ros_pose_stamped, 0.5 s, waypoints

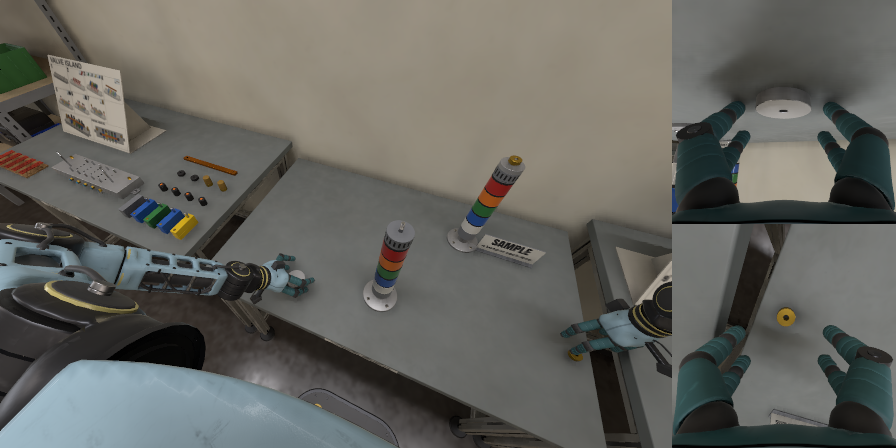R 514 -453 75, 1 0 -100, -46 89 -1, 80, tips 19 -48 131, 19 48 131, -19 48 131, -19 -48 131. L 405 284 26, 63 -30 -72, 43 90 0, 81, tips 19 49 132, 19 -48 131, -19 -48 131, -19 48 131. Base. Camera 122 31 711, 57 26 -78, 41 -91 0
right_pose: {position: {x: 0.5142, y: -0.4532, z: 0.0745}, orientation: {x: -0.236, y: 0.972, z: -0.003, w: 0.003}}
right_gripper: {position: 0.0801}
right_thumb: {thumb_x: 0.0188, thumb_y: -0.0480, thumb_z: 0.1313}
right_index: {index_x: 0.0186, index_y: 0.0484, index_z: 0.1310}
right_middle: {middle_x: -0.0186, middle_y: 0.0477, middle_z: 0.1312}
right_ring: {ring_x: -0.0186, ring_y: -0.0476, ring_z: 0.1309}
left_pose: {position: {x: 0.4048, y: 0.2836, z: 0.0262}, orientation: {x: 0.202, y: 0.904, z: -0.082, w: 0.367}}
left_gripper: {position: 0.0807}
left_thumb: {thumb_x: 0.0186, thumb_y: 0.0486, thumb_z: 0.1315}
left_index: {index_x: 0.0186, index_y: -0.0483, index_z: 0.1314}
left_middle: {middle_x: -0.0186, middle_y: -0.0477, middle_z: 0.1313}
left_ring: {ring_x: -0.0186, ring_y: 0.0479, ring_z: 0.1310}
base: {forward: 0.0000, left: 0.0000, turn_left: 0.000}

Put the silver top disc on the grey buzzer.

right_pose: {position: {x: 0.5144, y: -0.4530, z: 0.0745}, orientation: {x: -0.236, y: 0.972, z: -0.003, w: 0.002}}
right_gripper: {position: 0.0799}
right_thumb: {thumb_x: 0.0188, thumb_y: -0.0481, thumb_z: 0.1313}
right_index: {index_x: 0.0186, index_y: 0.0478, index_z: 0.1305}
right_middle: {middle_x: -0.0186, middle_y: 0.0478, middle_z: 0.1316}
right_ring: {ring_x: -0.0186, ring_y: -0.0474, ring_z: 0.1314}
left_pose: {position: {x: 0.4054, y: 0.2840, z: 0.0256}, orientation: {x: 0.202, y: 0.904, z: -0.084, w: 0.367}}
left_gripper: {position: 0.0604}
left_thumb: {thumb_x: 0.0183, thumb_y: 0.0381, thumb_z: 0.1310}
left_index: {index_x: 0.0186, index_y: -0.0343, index_z: 0.1308}
left_middle: {middle_x: -0.0186, middle_y: -0.0343, middle_z: 0.1309}
left_ring: {ring_x: -0.0186, ring_y: 0.0336, ring_z: 0.1306}
base: {forward: 0.0000, left: -0.0001, turn_left: 0.000}
